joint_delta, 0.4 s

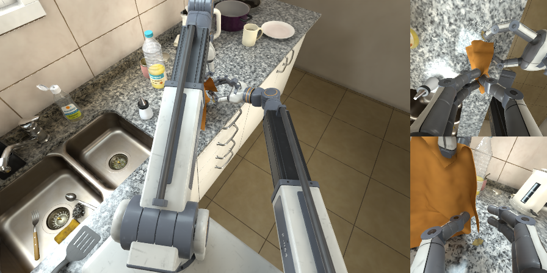R joints -33 80 246 78 -59 -23, 590 422 1004, -5 96 -26, 93 14 33, 30, tips 0 -24 146, 12 23 147, -12 23 147. L joints 29 106 148 0 -106 70, 529 438 1092, 0 0 -100, 17 -99 0, 0, tips 0 9 147, 12 -4 148, -12 -4 148. Torso joints 675. Camera 19 45 1634, 46 34 -82, 60 -80 0

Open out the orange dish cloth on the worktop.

R499500499500501500491t500506500i500495500m500496500 L500500500500500500501t500495497i500504497m500506498
